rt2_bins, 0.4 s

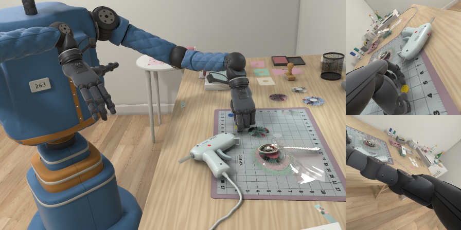R 463 13 935, 0 0 -100, 100 0 0, 96, tips 124 1 32, 32 128 111, 6 124 121, -21 133 108. L 635 421 761, 0 0 -100, -87 50 0, 8, tips 17 -28 107, 25 -61 109, 6 -44 75, -13 -40 67. Camera 1281 -289 1316, -73 51 -46, 60 79 -9

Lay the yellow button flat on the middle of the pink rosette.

0 128 128 128 128 128 128 0 128 128 128 128 128 128 128 128 128 128 128 128 128 128 128 128 128 128 242 128 126 127 128 130 126 128 128 124 128 128 124
